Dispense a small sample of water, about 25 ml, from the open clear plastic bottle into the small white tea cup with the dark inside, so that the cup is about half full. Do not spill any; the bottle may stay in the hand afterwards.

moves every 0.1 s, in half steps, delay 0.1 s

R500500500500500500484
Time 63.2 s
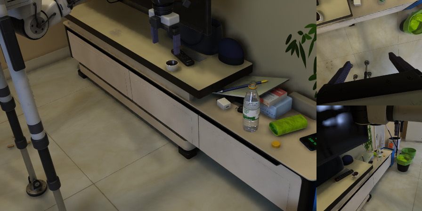C534 R491672590500600500559500420110e441632664

R510512501504502495500e498486499
R529530503507502488500e497474497
R547550503512504479500e504484493
R563566503516506472500e512500486
R570574504519506469500e517512483
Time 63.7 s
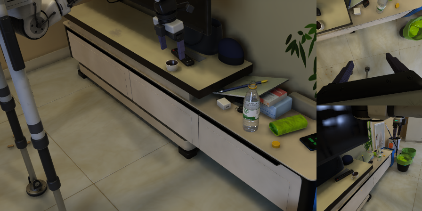C534 R498680591511599507557499418094e441629662

R571572505518506466500
R573572504518506466500
R573572504518506466500
R573572504520506464500
R571572502520506464500
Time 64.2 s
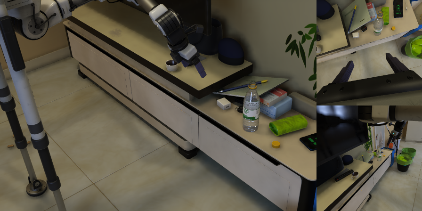C534 R518700592540589522552497415094e447633657

R571572502520506467500
R571570502520506467500
R571568502518506466500e525554461
R570570501518508466500
R568572503518508466500
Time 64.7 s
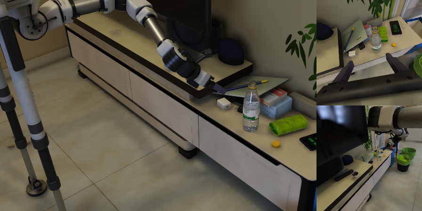C534 R537719593566568533547498412094e454643647

R568570500518506466500
R561562499517506470500
R548550499513506475500
R531530500510504482500
R514514499
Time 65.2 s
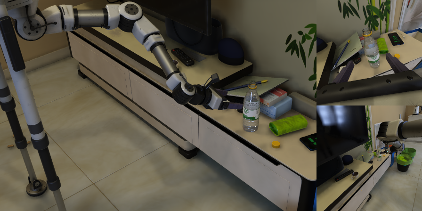C534 R553735593583541538541500409094e459660632

R503502500
hold
hold
hold
R512524505e504506483
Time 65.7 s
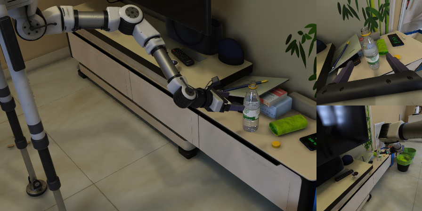C534 R553735593583540538541500409094e459661631

R525546508e504520470
R535562511e503534459
R542566515e501544449
R553564521
R558554525
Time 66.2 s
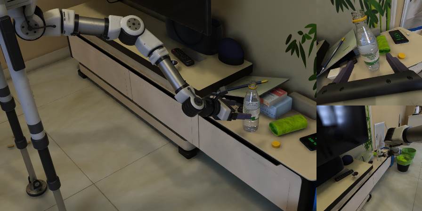C534 R562749596583540538541500409094e460668622

R553538524
R546522520
R537512515
R525508511
R513504506
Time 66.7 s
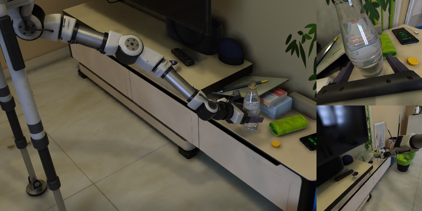C534 R575757602583540538541500409094e457681606

hold
hold
hold
R499498502500498500493
hold
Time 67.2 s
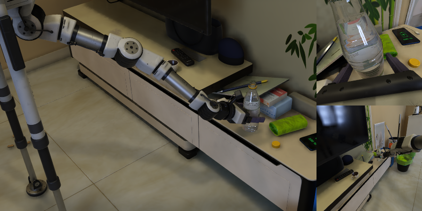C534 R575757602583540538541500409094e456682605

R500500500
hold
R500500500500500500493
R500500500
R502500501500500500493
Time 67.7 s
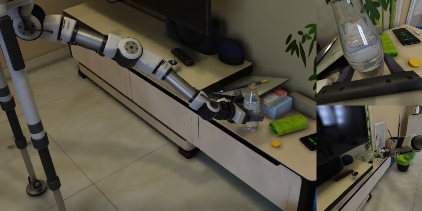C534 R575757602583540538542500409080e456682605

hold
R500500500500500500493
hold
R500500500500500500493
hold
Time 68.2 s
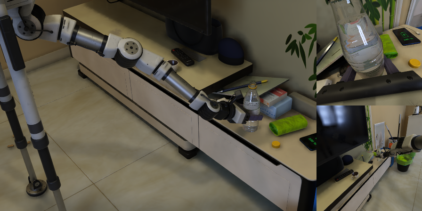C534 R575757602583540538542500409062e456682605

R500500500500500500493
hold
hold
R500500500500500500504
hold
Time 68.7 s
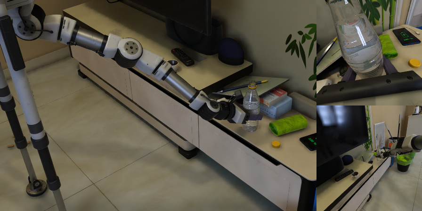C534 R575757602583540538542500409062e456682605

hold
hold
hold
hold
hold
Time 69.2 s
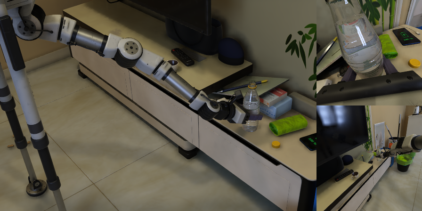C534 R575757602583540538542500409062e456682605

hold
hold
R500494500
R499484502
R497464503
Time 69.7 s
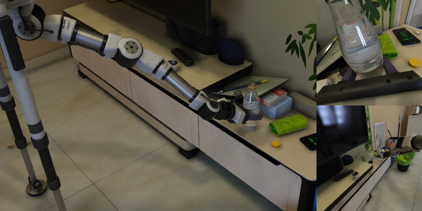C534 R575757602583541538542500409062e456681605

R496442505497500500500
R487428510496498502500
R470412517493494502500
R450414526488492505500
R431432536484488507500
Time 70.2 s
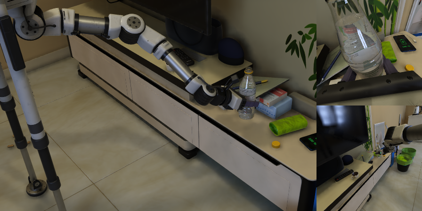C534 R568738606581545538545496411062e460661628

R414460543479486509500
R406482546477486509500
R404496550477484509500
R404506550478484510500
R404514550478484510500
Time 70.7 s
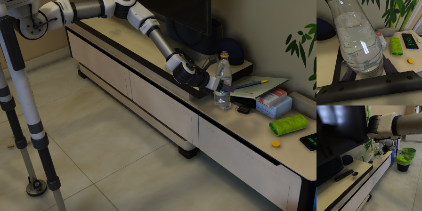C534 R546734617572558538556484419062e453651648

R405518551477484509500
R407524552475484511500
R410528555477484509500
R413530557478484510500
R414534559478484510500
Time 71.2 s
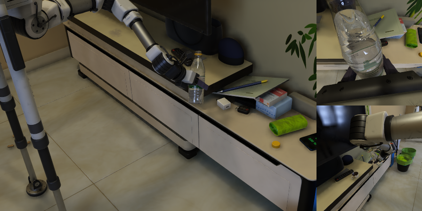C534 R521740631561572534569474432062e437650669

R417536561479484509500
R422538565479484509500
R430536561481486507500
R439532554482488506500
R451526543486490507500
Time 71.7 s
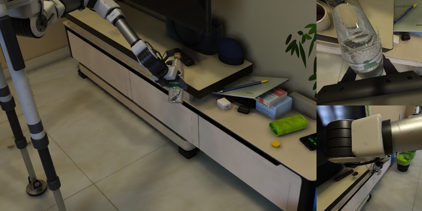C534 R499752649550583526580468449062e414653685

R463518534491492505500
R476510522495496503500
R489504509496498502500
hold
hold
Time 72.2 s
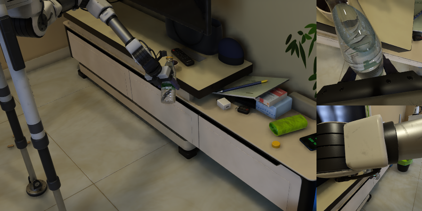C534 R494755654546586523583467454062e409653687

hold
hold
hold
hold
hold
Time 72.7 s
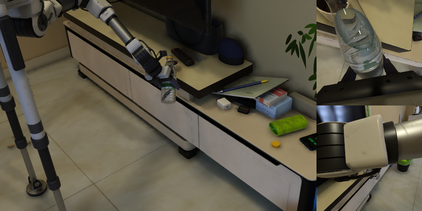C534 R494755654546585523583467454062e409653687

hold
hold
hold
hold
R499494502494500500500
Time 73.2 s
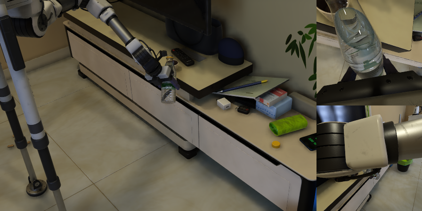C534 R494755654546585523583467454062e409653687

R499492504489500501500
R499488507482500503500
R502486507477500502500
R502484507477500502500
R500484506477500502500
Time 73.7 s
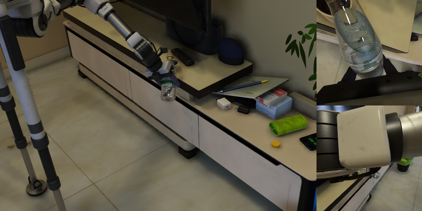C534 R494753655545589509584462460062e404648689

R500486497476500503500
R499486489476500503500
R497486485479500503500
R497484487480500502500
R498486490482500503500
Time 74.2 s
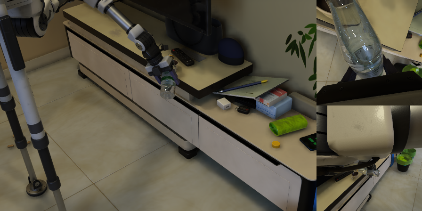C534 R494750653542590491585457468062e403643690

R498486493486500501500
R500488494490500502500
R500492497493500502500
R500494497
R498494499497500500500
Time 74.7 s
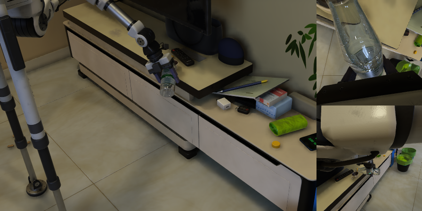C534 R494748651540590482585456473062e403640690

R498494499497500500500
R500494500497500500500
R500494500497500500500
R500494500497500500500
R498496499497500500500
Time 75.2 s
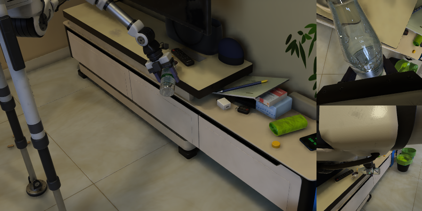C534 R494747651540589479586455474062e402641690

R500496497
R500494497498500499500
R498494499497500500500
R499496502497500500500
R500496500
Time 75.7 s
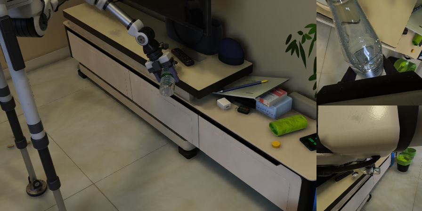C534 R494747651540589477586455475062e401641691

R500494500497500500500
R500494500
hold
R498496499498500499500
R498494499
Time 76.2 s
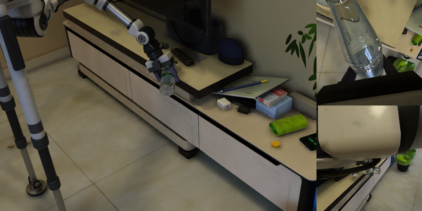C534 R494746651540588476586455476062e400642691

R500496500500500500500
R500506506511500499500
R501516511525500498500
R500520516531500497500
R502518520532500496500
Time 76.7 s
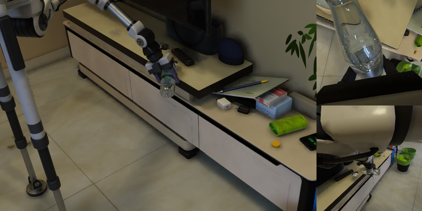C534 R494749652541590486585457471062e404640690

R502514520534500494500
R502508520534500494500
R492504509534496497500
R484502497534490500500
R482502490534488500500
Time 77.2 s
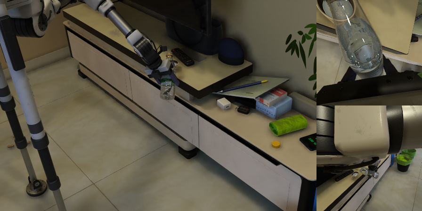C534 R492752656544588518585466460062e407646688

R484502491534488503500
R482502493534488503500
R484502494534490503500
R484504494536490501500
R485504496536488501500
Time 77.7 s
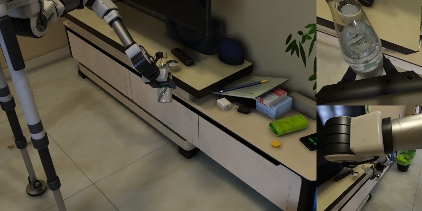C534 R489753654540579546589478460062e417651684

R487504497533488501500
R488504495533488501500
R488504495534488503500
R488504495534488503500
R490502497534488503500
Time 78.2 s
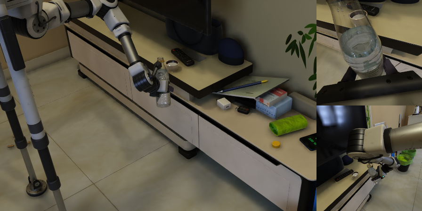C534 R485755653532559574594492466062e433661670

R490502497533488501500
R491500495528490500500e540526450
R491500495521492500500e539508454
R497498497512496502500e526500469
hold
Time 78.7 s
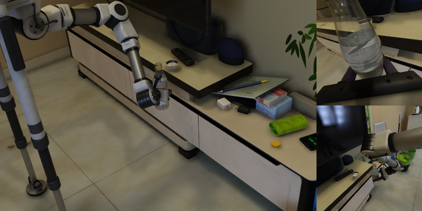C534 R483756653526540588596500472062e443667659

R500498500500500500500
hold
hold
hold
hold
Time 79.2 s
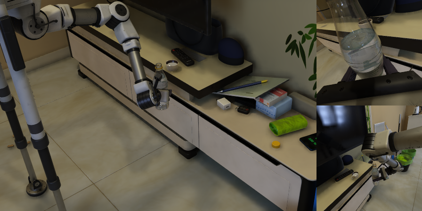C534 R483756653525541588596500472062e443667659

hold
hold
hold
hold
hold
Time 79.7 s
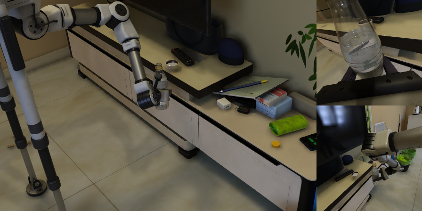C534 R483756653525541588596500472062e443667659

hold
hold
hold
hold
hold
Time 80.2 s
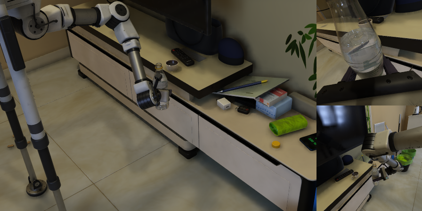C534 R483756653526541588596500472062e443667659

hold
hold
hold
hold
hold
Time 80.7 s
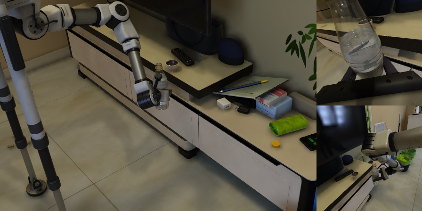C534 R483756653525541588596500472062e443667659

done
